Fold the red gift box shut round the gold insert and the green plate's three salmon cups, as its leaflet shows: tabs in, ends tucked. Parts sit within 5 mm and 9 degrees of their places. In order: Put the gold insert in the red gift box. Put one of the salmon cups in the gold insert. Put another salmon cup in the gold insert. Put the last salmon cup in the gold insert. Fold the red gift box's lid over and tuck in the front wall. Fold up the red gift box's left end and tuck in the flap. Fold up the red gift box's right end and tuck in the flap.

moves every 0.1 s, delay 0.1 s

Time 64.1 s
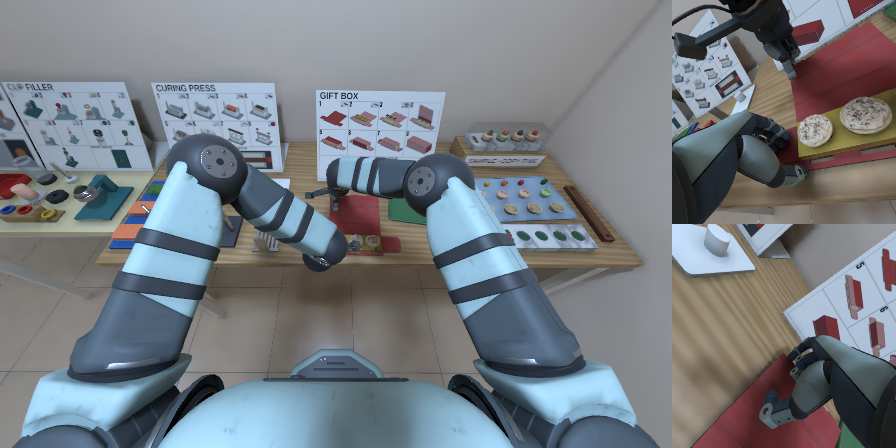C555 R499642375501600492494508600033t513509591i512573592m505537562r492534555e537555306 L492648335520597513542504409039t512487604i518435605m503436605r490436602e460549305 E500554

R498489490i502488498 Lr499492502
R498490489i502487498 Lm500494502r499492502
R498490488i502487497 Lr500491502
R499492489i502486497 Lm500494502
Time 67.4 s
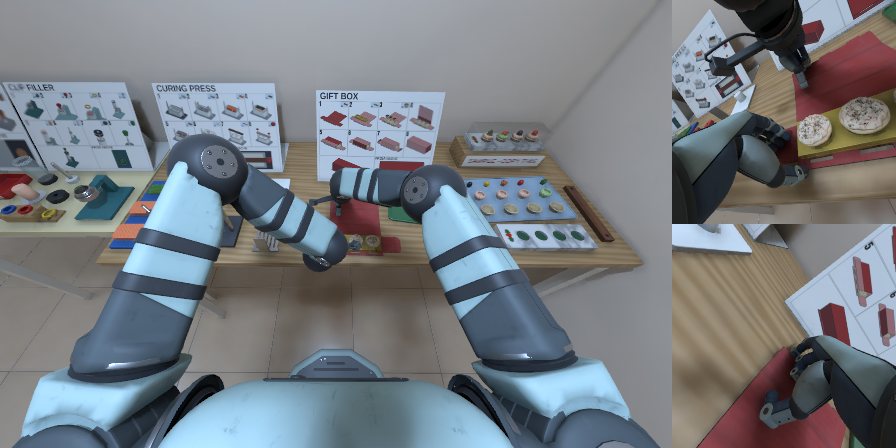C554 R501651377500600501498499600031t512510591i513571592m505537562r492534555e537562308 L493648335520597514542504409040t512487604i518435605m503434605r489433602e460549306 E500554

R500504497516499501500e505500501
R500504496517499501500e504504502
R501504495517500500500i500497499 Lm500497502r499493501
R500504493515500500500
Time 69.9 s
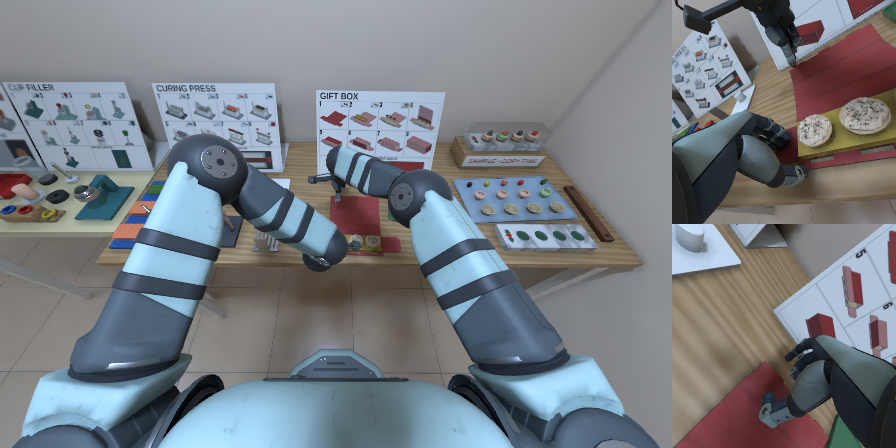C554 R501641382500599483497517598044t514503600i514580602m504539582r491532569e532564307 L493648335520597514542504409040t512487604i518435605m503434605r490433602e460549306 E500554

Rt501489502m499538516r499554523
Rt499495500i502503500m500522502r500531506
Rm500510499r500516498
Rr500507499 Lr499496502
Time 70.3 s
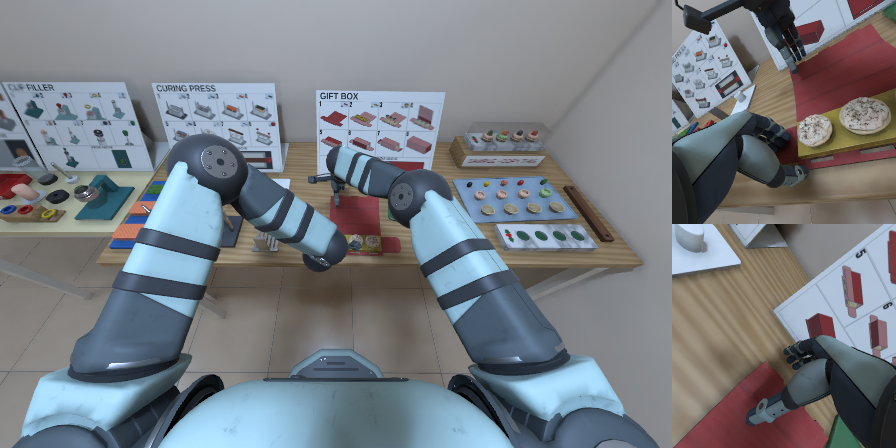C554 R501641382500599483497517598081t514490603i517589604m503584606r490584603e532564307 L493648335520597514542504409040t512487604i518435605m503434605r490433602e460549306 E500554

R501501499501500500500t499504501i500493501m500496500r500499499
R501501498503500500500t500507501i500489501m500490500r500493499
R500502497504500500500t500510501i500489501m500488500r500489499
R500503497504500500500t500511500i500490500m500489500r500490500
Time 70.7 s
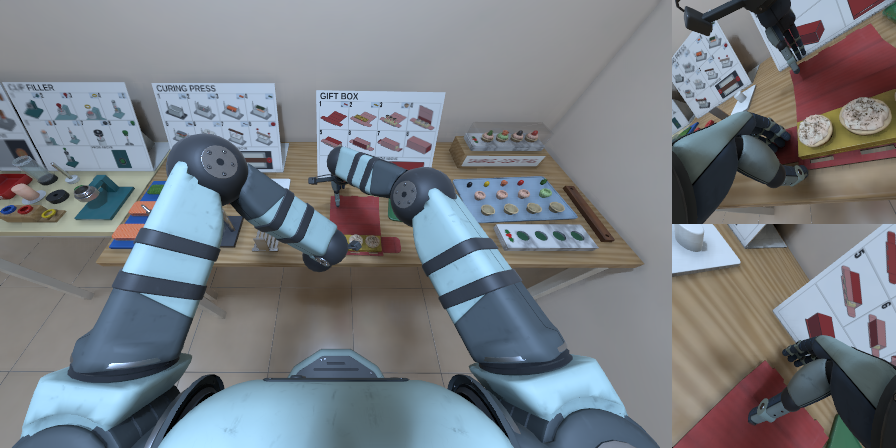C554 R501641381500599485498515599077t513493604i517582605m503583605r490584602e533563307 L493648335520597514542504409040t512487604i518435605m503435605r490434602e460549306 E500554

R500503498505500500500t500511500i500490500m500489500r500490500
R500503498505500500500t500511500i500496500m500495500r500494500
R500503498504500500500t500505500i500496500m500496500r500495500 Lm499494502r499496501
R500504498504500500500t500501500i500499500m500499500r500497500
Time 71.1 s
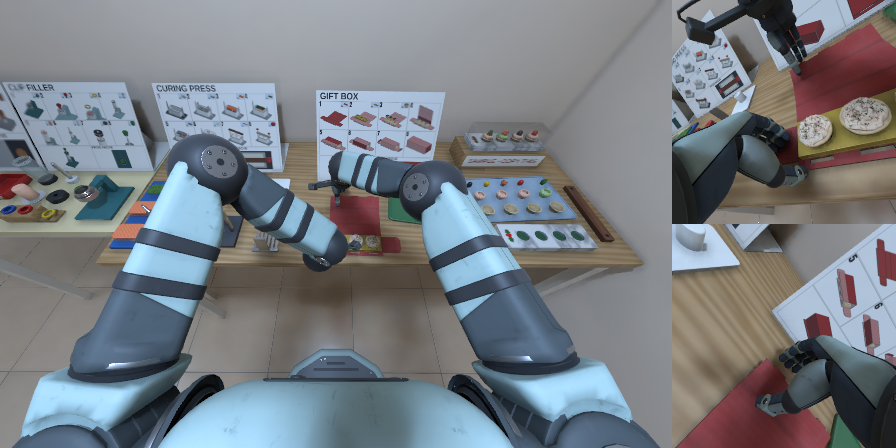C554 R501642381501600492498508600052t513506605i517571605m503570605r490572602e536560307 L493648335519597514542504409040t512487604i518435605m503435605r490434602e460549306 E500554

R500503498505500501500t500509500i500493500m500496500
R500503497505500501500t500501500i500499500m500499500
R500502498504500500500t500506500i500497500m500498500 Lr499496501
Rt500498500i500501500m500501500
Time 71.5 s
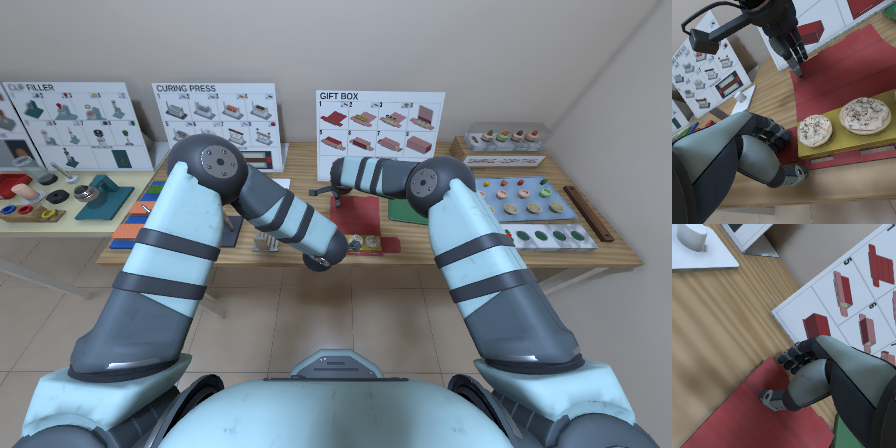C554 R502643380500600499498501600042t513513605i517567605m503568605r490569602e538559308 L493648335520597514542504409040t512487604i518435605m503435605r489434602e460549306 E500554

hold
Lm500494501
hold
Re503504501
hold
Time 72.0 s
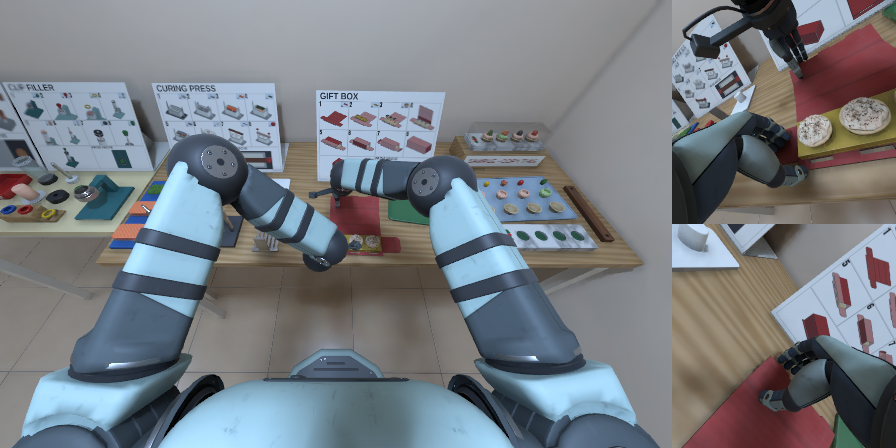C554 R501643380500600500497500600044t513511605i517568605m503568605r490569602e538559308 L493648335520597514542504409040t512487604i518435605m503434605r489433602e460549306 E500554

Re507508503 Lr499497501
R500503500
R500510500 Lm500494502
R498514498501500500500
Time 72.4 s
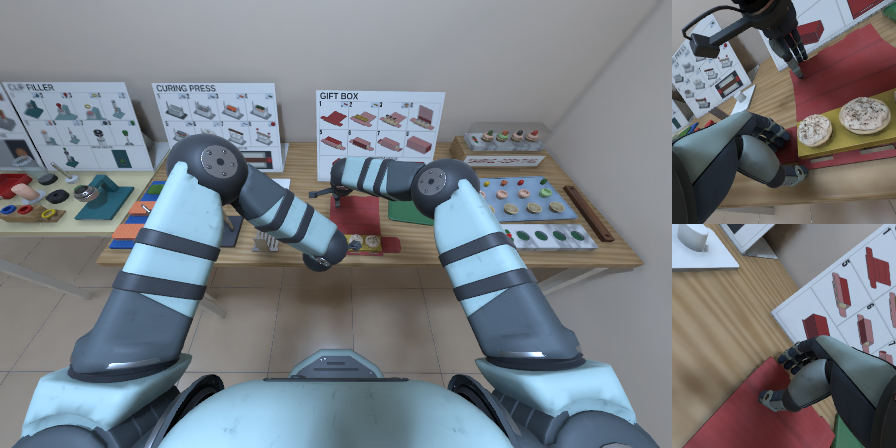C554 R501644380500600500497500600044t513511605i517568605m503568605r490569602e540562308 L492648335519597513542504409040t512487604i518435605m503434605r489433602e460549306 E500554

R498513494503500500500
R499509491507500500500 L500508498
R499505489511500500500t500499500
R499505488514500500500t500497500e508500501
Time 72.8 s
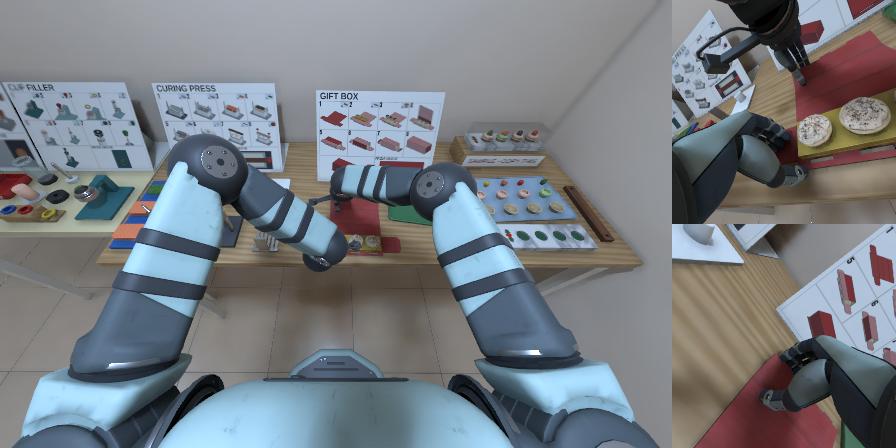C554 R501647378500600506498494600043t513513604i517569606m503569605r490569602e541562309 L493648335520597514542504409040t512487604i518435605m503434605r489433602e460549306 E500554

R499506487515500500500t500494501m500499500 Lr499498501
R499505486514499500500t500492501m500498500
R499505483512499500500t501489501i500496500r500498500
R498505480509500500500t501486501m500497500r500497500 Lr499498501
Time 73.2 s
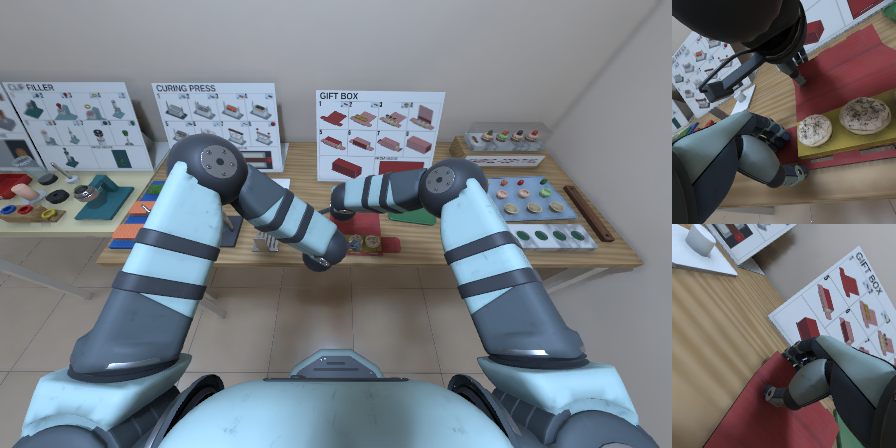C554 R501646375499596527498473596039t512519604i518571605m503570606r490571602e543560309 L492647335520597514542504409040t512487604i518435605m503434605r489433602e460549306 E500554

R498505478505500500500t501485500i500494499m500496499r500496500
R498505480502499500500t500485500i499492499e504504501
R499505487t500485500i499492499r500496500e505506502
Rt500487500i500493500
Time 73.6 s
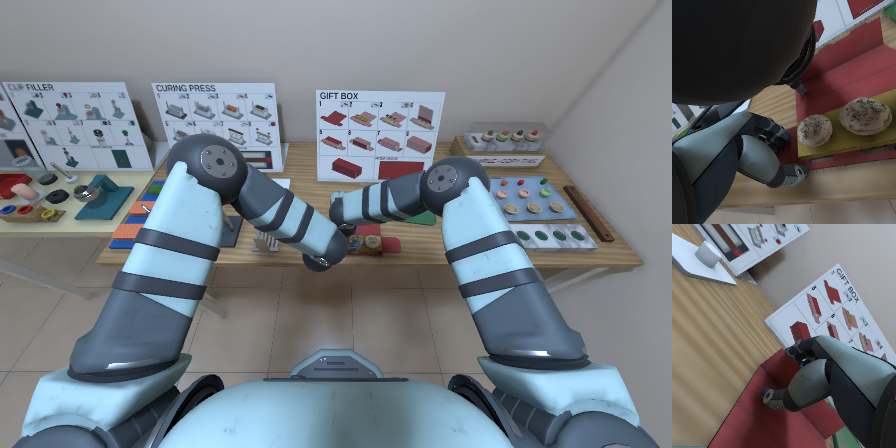C554 R501645369498593537498463593044t513513604i518571605m503568605r489569602e544560309 L493647335520597514542504409040t512487604i518435605m503434605r489433602e460549306 E500554

Rt500488500
Ri500495501
Rt500487501
R500505495497500499500t499496501i500498500m500499500r500499500 Lr499499501
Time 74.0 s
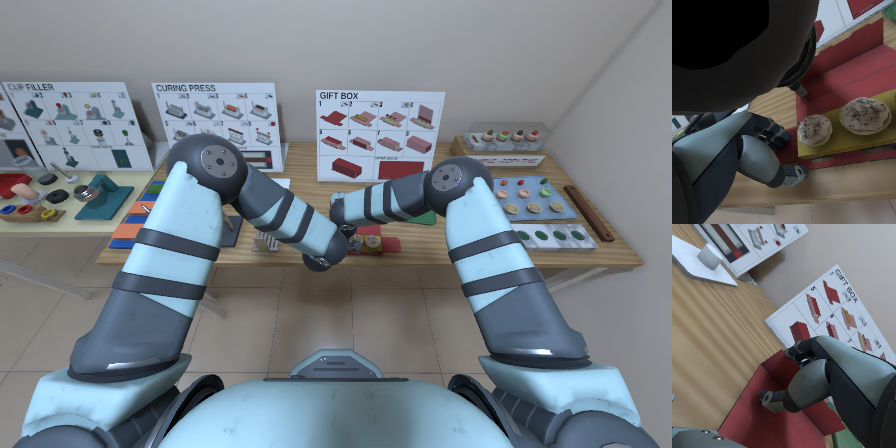C554 R500645368498593536498463593044t513511604i518568605m503568605r489567602e545560309 L493647335520597514542504409040t512487604i518435605m503434605r489433602e460549306 E500554

R499499492491500499500t499501500i500499500m500501500
R498495489485499499500t499502500
R498493488482499499500i500499500r500499500 Lr499499502
R498497488480500499500t500503500i500498500m500499500r500499500
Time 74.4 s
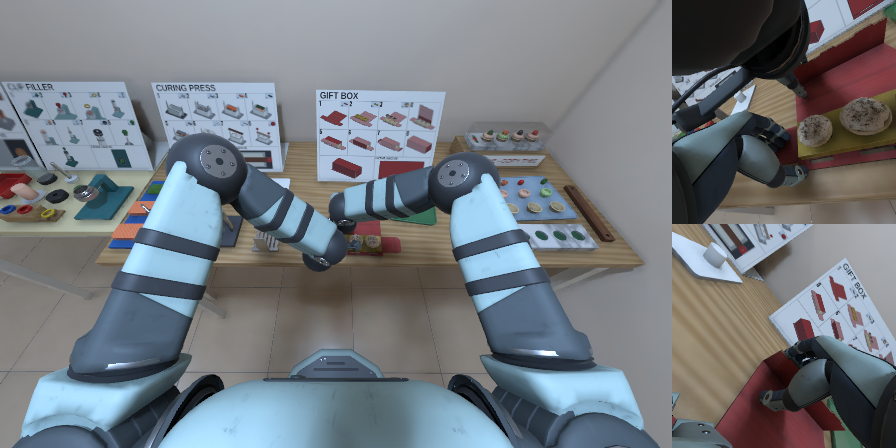C554 R500643365499597523498477597045t512512605i518570605m503569605r489568602e547556308 L492647335520597514542504409040t512487604i518435605m503435605r489434602e460549305 E500554

R498502489480500499500t501518496i500488499m500494499r500497500
R499506490481500499500t502526492i500482497m500490498r500496499 Lm499493502
R499510490484500500500t502517496i500486499m500492499 Lr499499501
R499512492489499500500t499488503i500498500m500498501r500498500
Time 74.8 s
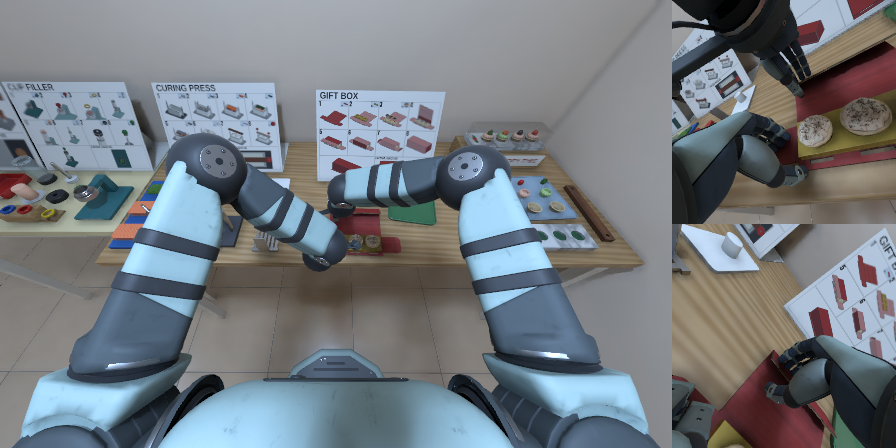C554 R500643361500600499498501600025t513528602i518565605m503566604r489565602e547555308 L492647335519597514542504409040t512487604i518435605m503434605r489434602e460549305 E500554

R500512496i500504501
R500511498t499484503i500505501
R500511498i500506502 Lm500494502
R500511498498500499500i500507502 Lm500495502
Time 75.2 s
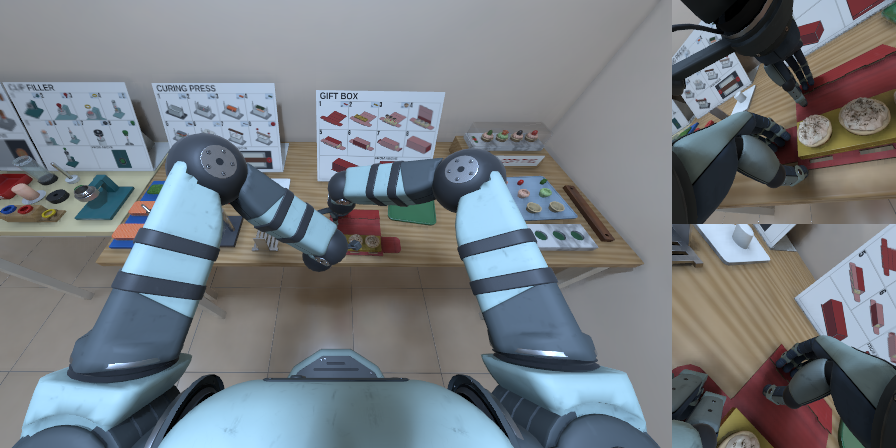C554 R500646360499600492497508600031t513517605i517559604m503563604r489564602e547557309 L493647335520597514542504409041t512487604i518435605m503433606r489433603e460549306 E500554

Ri500508502
Ri501510501
R501508499i501511501 Lm500496501
R501500501m501501501 Lr500501500
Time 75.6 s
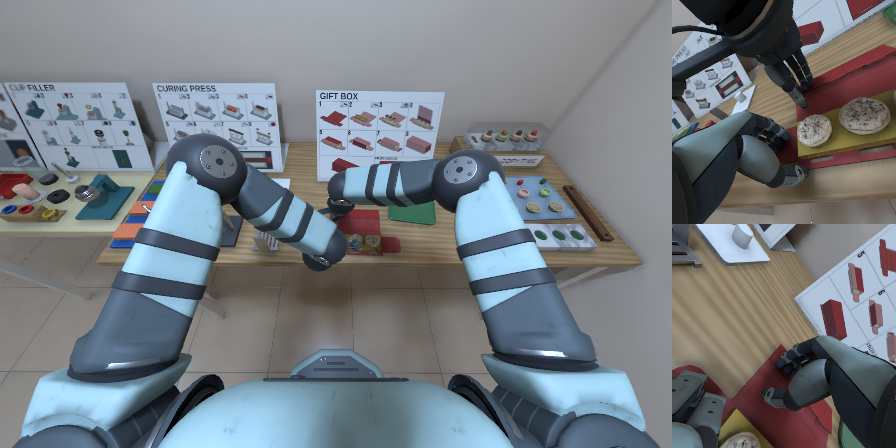C554 R500646360500600492497508600033t513516604i517559604m503563605r489564602e547557309 L492647336520597514542504409040t512487604i518435605m503433606r489433603e459549307 E500554

R501491507i501512501
R501485514i500508501
R500484519i500499500m500501501
R500488522i499494500
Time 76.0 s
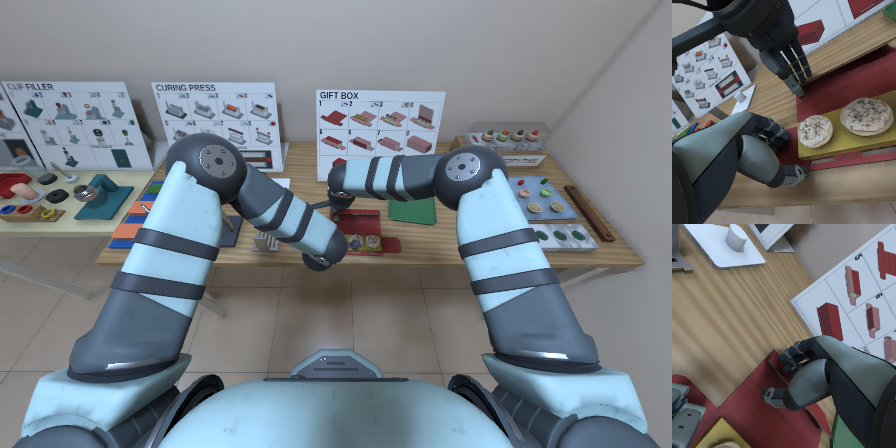C554 R500641364500599490497510599039t513515604i518570606m504563606r489564602e546555308 L492647335520597514542504409040t512487604i518435605m504435605r490434602e460549305 E500554

R500494524i500493499
R501499524m499500499 Lm499495502
R501501520i500498500 Lr499499501
R500501511
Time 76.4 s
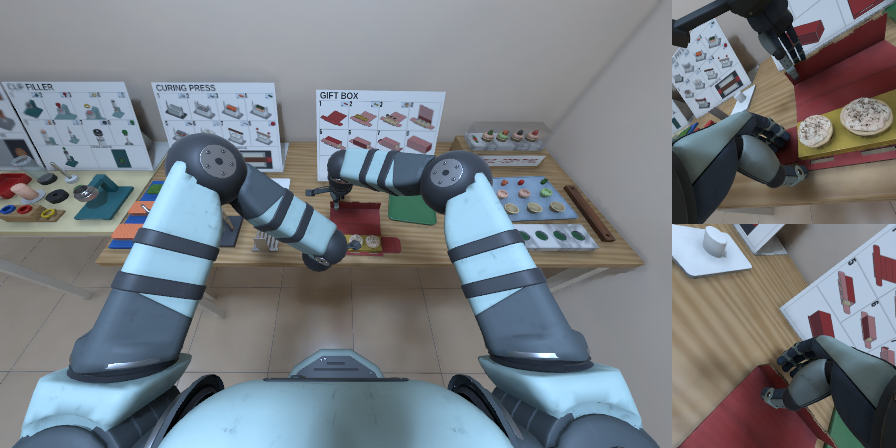C554 R500640373500599489497511599036t513515604i518564605m503564605r489564602e543557308 L492647335520597514542504409040t512487604i518435605m504435605r490434602e460549305 E500554

hold
hold
Lm499494503
hold
R501501499499500501500t500497500i500503500m500503500r500503500 L500505498498501498500r500499502
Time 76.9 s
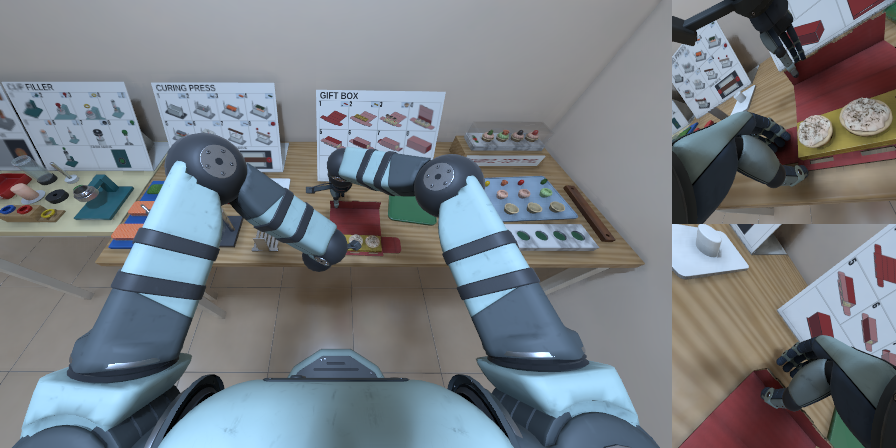C554 R500640375500599490497510599036t513515604i518563605m503564605r489564602e541558308 L493647335520597514542504409040t512487604i518435605m503434605r489434602e460549305 E500554

R504502498497498502500t500493500i500507500m500506500r500507500 L500497499498504499500
R506503497494497503500t500490500i500510500m500509500r500510500 L499492501498510499500r500499501
R507503496493498503500t500490500i500509500m500509500r500510500 L497493504498519500500m500498500
R505503494493498503500i500506500 L494497505499526501500m501504498r500501499
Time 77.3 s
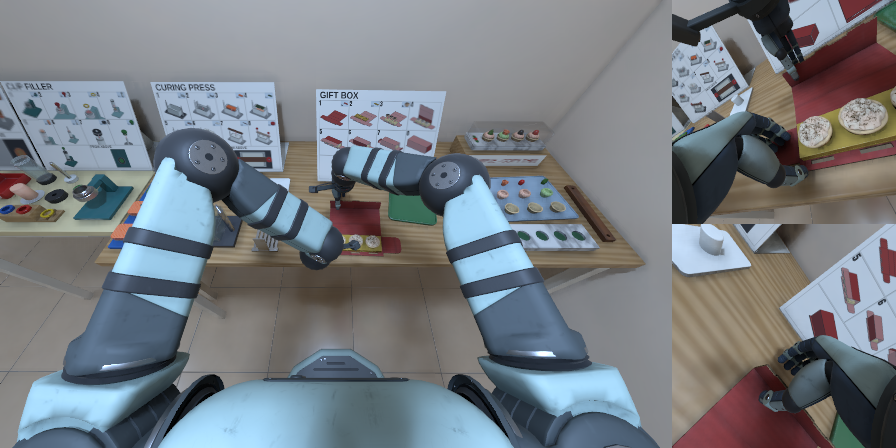C555 R502641373498599484494516599051t513508604i518571606m503571605r489572602e544558307 L492645334521597509532502405043t512487604i518435605m502429608r489433604e452545304 E500554

R503504494493498502500 L492502506499528502500m501505498e449502500
R503505495492499501500 L494505506500524501500
R502506495492500500500 L497510504500514500500
R501505496494500500500 L500511500
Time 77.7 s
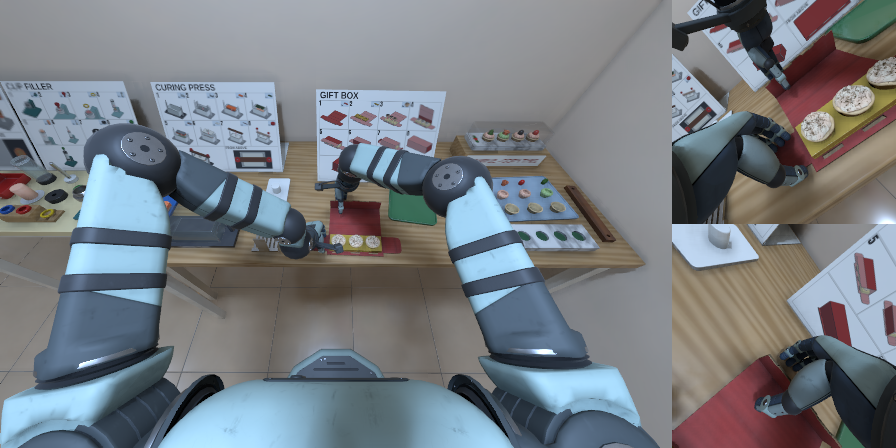C555 R504642372496597474492525596060t513503604i518575606m503575605r489576602e545560308 L490646337521598502500502400040t512487604i518435605m503434606r489434603e438546304 E500554

L501509497r500499500
R501501499499500500500 Lr500498500
hold
Lm500498501
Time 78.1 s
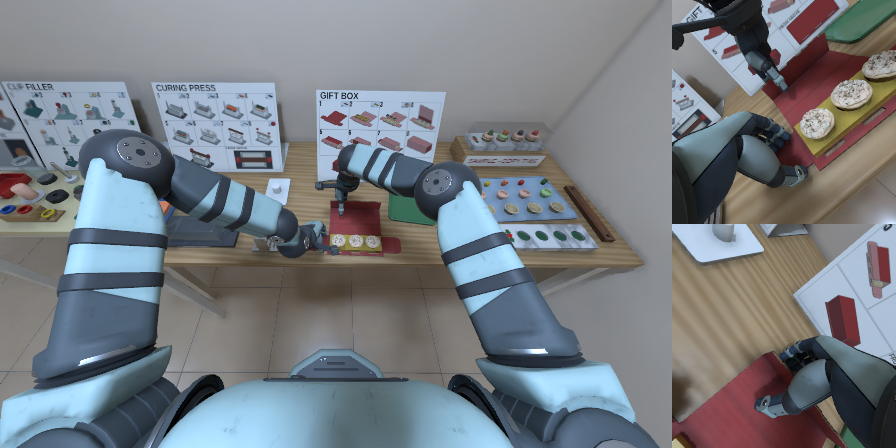C555 R503644371496595469492531595060t513503604i518575606m503575605r489576602e542562309 L490648339521598503496504400039t512487604i518435605m504435604r490435602e436547305 E500554

Lm500498502r500497501
hold
R502499498 Lm499497502
Lm499497503r500496501
hold
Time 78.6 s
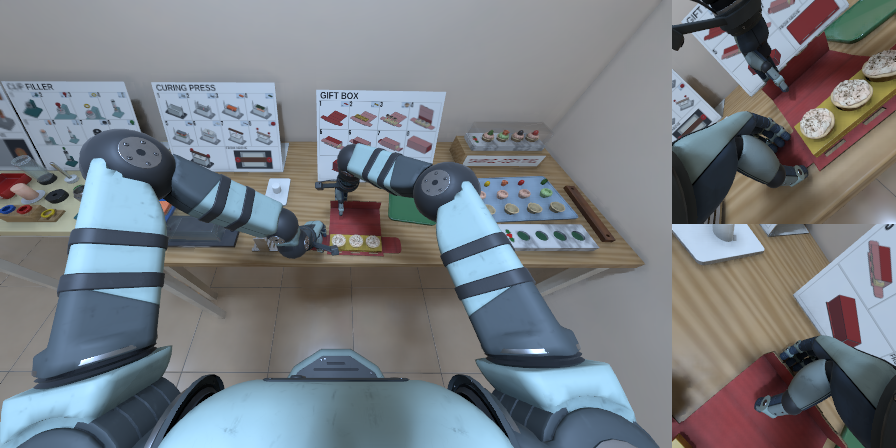C555 R504644371496595469492531595060t513503604i518575606m503575605r489576602e543562309 L490648339521598503496504400039t512487605i518435605m504435604r490435601e437547305 E500554

Lm499496503r500496502
hold
Lr500496501
R500502497499500500500
R499503495498500500500 Lm500496503r500496501
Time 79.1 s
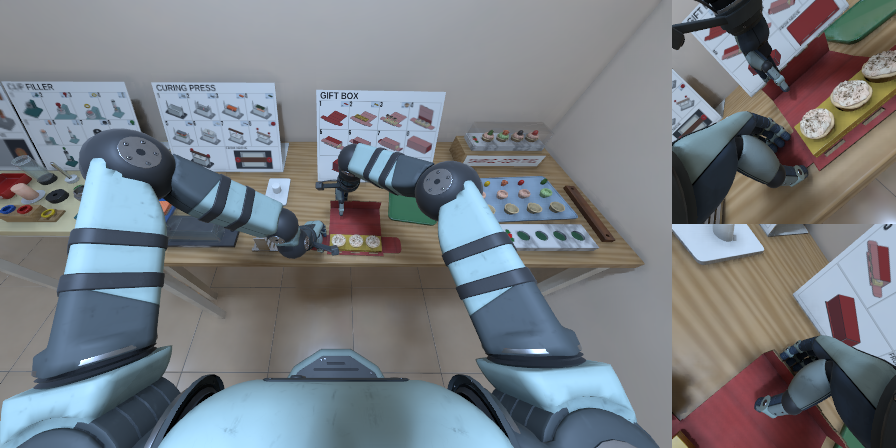C554 R504644371496595468492531595060t513503604i518575606m503575605r489576602e543562309 L490647339521598503496504400039t512487605i518435605m503435605r490435602e437547305 E500554

R499504493497500500500 Lm500495503
R499504493497500500500
R500502494497500500500 Lr500496501
R500500494497500500500
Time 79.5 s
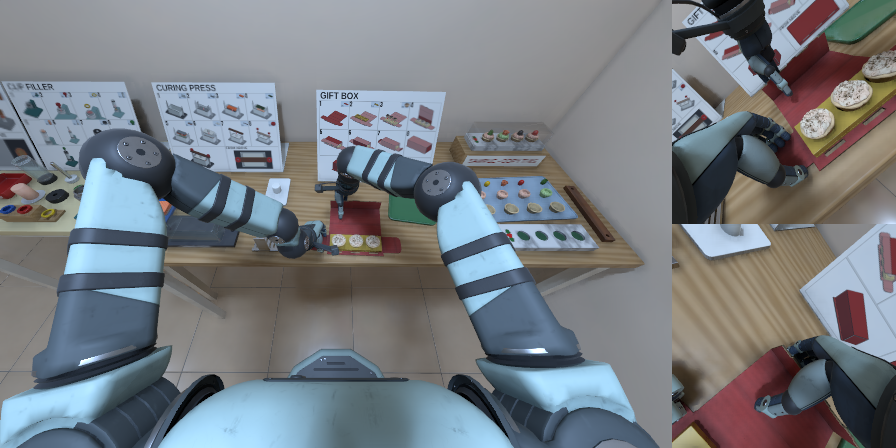C554 R503645368496593465492535593060t513503604i518575606m503575605r489576602e542562309 L490647339521598503496504400039t512487605i518435605m503435605r490434602e437547305 E500554

R500495494497500500500
R500489494m501501500 Lm500494503
R501485492 Lr499495500
R501484490i500497500
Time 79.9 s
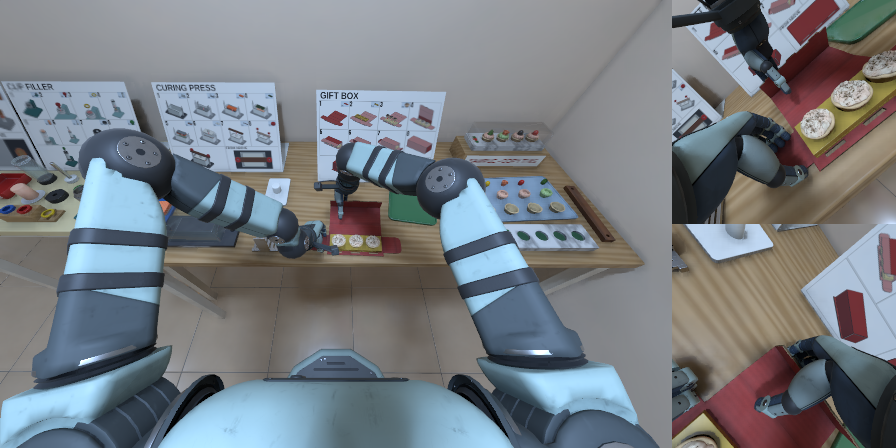C555 R503641365496593462492537592062t513503604i518578605m504576605r489576602e544559308 L490647339521598503496504400039t512487605i518435605m504436605r490434603e437547305 E500554

R501489493m500499500 Lm499493503
R501496497i500496500
Ri500495500 Lr500499500
Lm500492503r500501500
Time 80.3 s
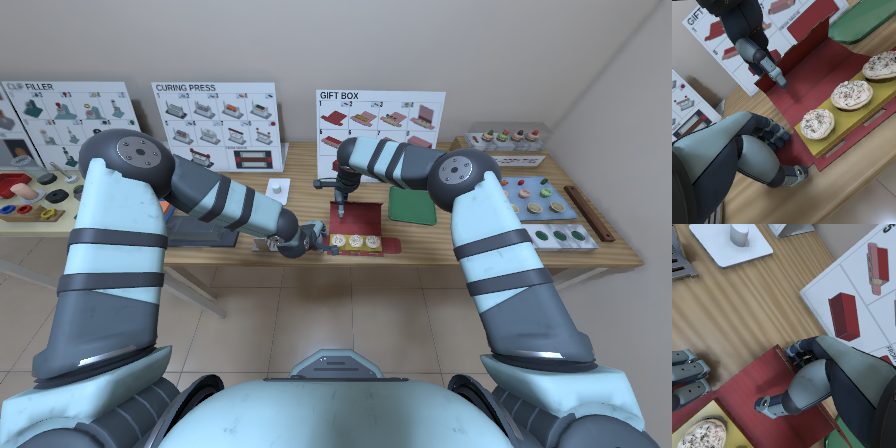C555 R503638364496593462492537592062t513503604i518578605m504576605r489576602e545556308 L490647339521598503496504400039t512487605i518435605m503436605r489430602e437547305 E500554

R500500499
R500495492502500500500i500496501e509496500 Lm500491503r500502500
R501489483505500500500i500496501e520488499 Lr500503500
R501484477509500500500i500495501 Lr500503500
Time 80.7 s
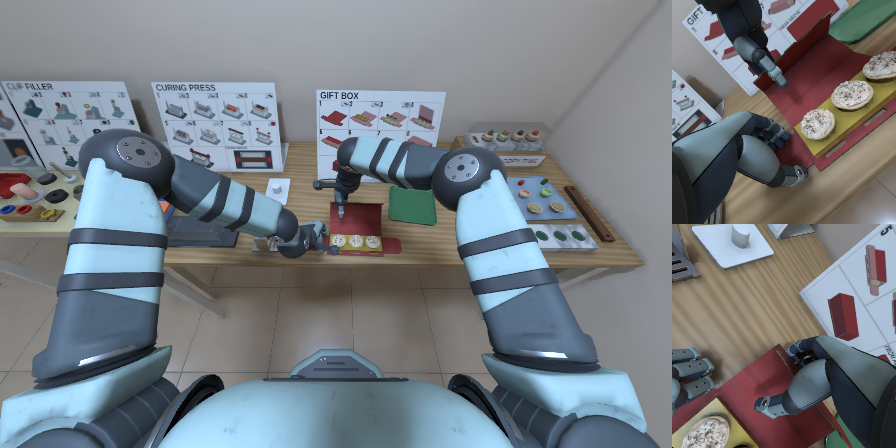C555 R503636360496594465492534594061t513503604i518577605m504576605r489576602e550554307 L490648338521598503495504400039t512487604i518435605m503436605r489431602e437547305 E500554

R500483475513500501500 Lm500490503r500504500
R499485473516500502500
R499488472517500502500 Lm500489503r500504500
R498490472512499501500i499495500
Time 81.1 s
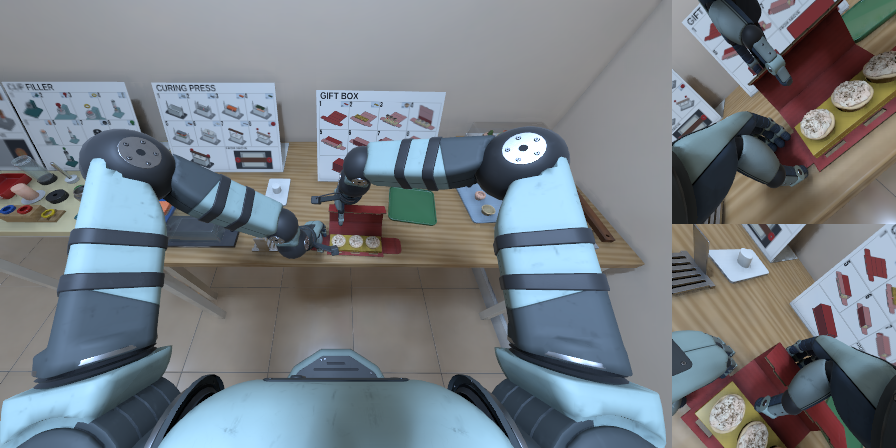C554 R503630351494599487492512599061t513503604i518576605m504576605r489576602e560545305 L490648339521598503495504400039t512487604i518435605m503436605r489432602e436547305 E500554

R498492475506499501500i499495500
R499496493502500500500 Lm500489503
R501500514 Lr500504499
R501504526
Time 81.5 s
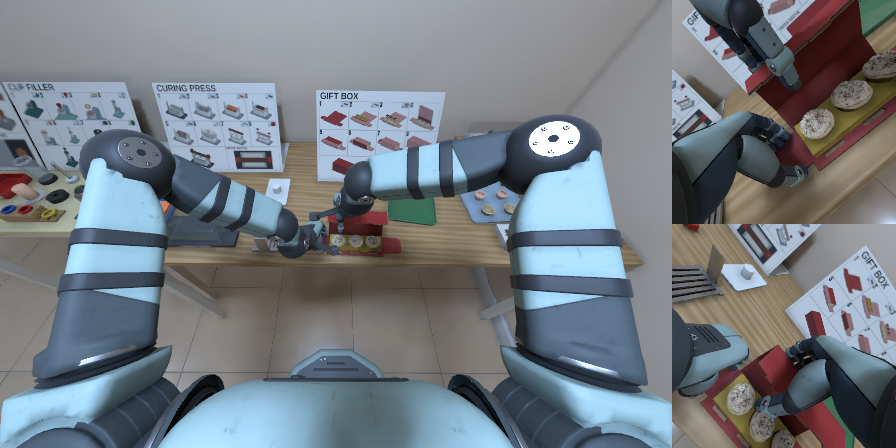C554 R502628348494600493492506599059t513503604i517573605m504576605r489576602e560543304 L490648339521598503496504400040t512487604i518435605m503435605r489434602e437547306 E500554

R502506530 Lm500489503
R502505529i501499500e497514506 Lr500499500
R503502527i501500500 Lr500498501
R503500518i501501500 Lr500497501
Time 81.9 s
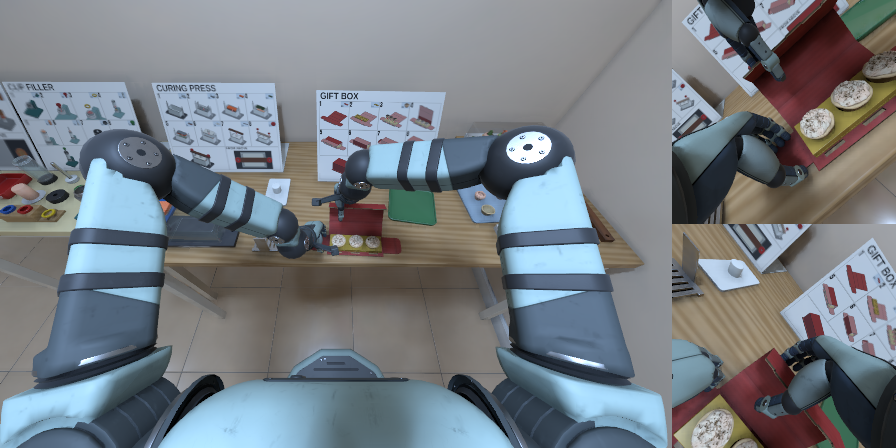C554 R503630360494600492492507599059t513503604i518572605m504576605r489576602e559547306 L490648339521598503496504400040t512487604i518435605m504435605r489436602e437547305 E500554

R501500507i500503500 Lm499488503
hold
hold
Ri500501500
hold
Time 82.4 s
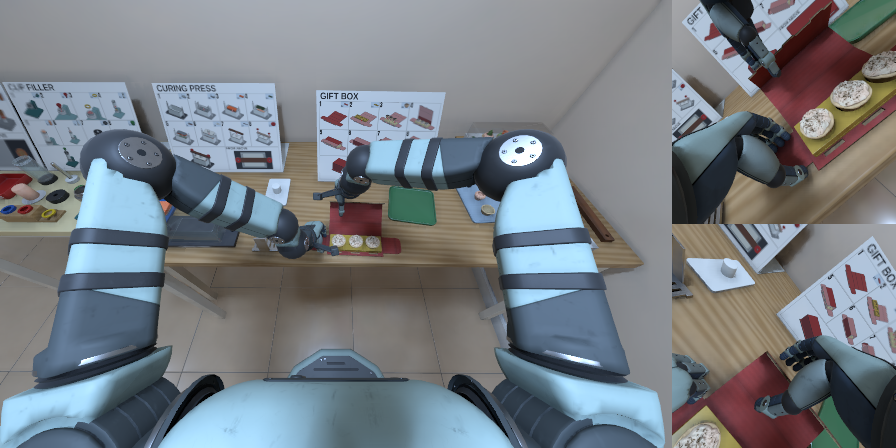C554 R503630362494600493491507599060t513503604i518575605m504576605r489576602e558548306 L490648339521598503496504400040t512487605i518435605m503434605r489435602e437547306 E500554

Lr500498500
R500501501
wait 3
R502501502500501508500
R503502503500501517500
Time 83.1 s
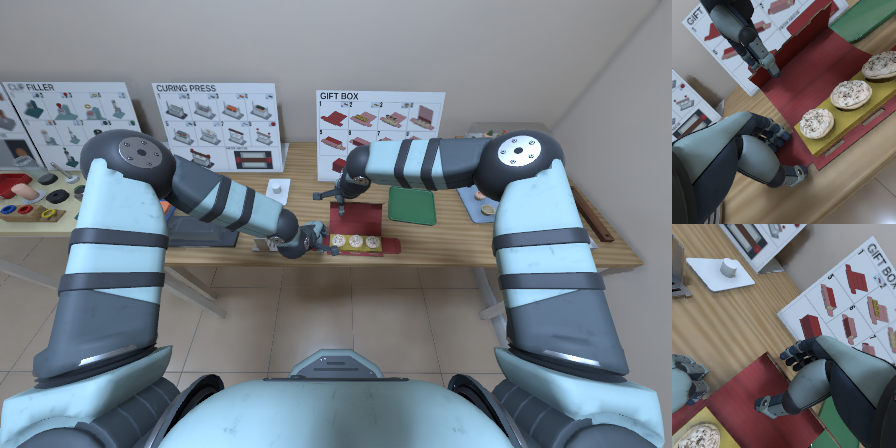C554 R503630362493599493491506599060t513503604i518575605m504576605r489576602e560549306 L490648339521598503496504400040t512487605i518435605m503434605r489433602e437547306 E500554

R505503504500501520500 Lm500489504
R505502503500501520500
R503502498500501516500
R501502494500501512500 Lr500501500
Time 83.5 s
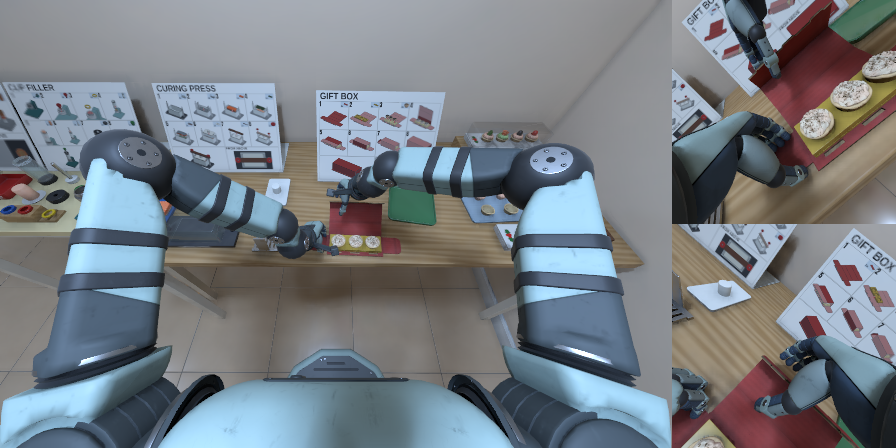C554 R504630363466594493492504600060t513503604i518575605m504576605r489576602e575555305 L490648339521598503496504400040t512487604i518435605m503435605r489433602e436547305 E500554

R499502491500500507500
R499502490
R499499489
R500496488 Lm500488503
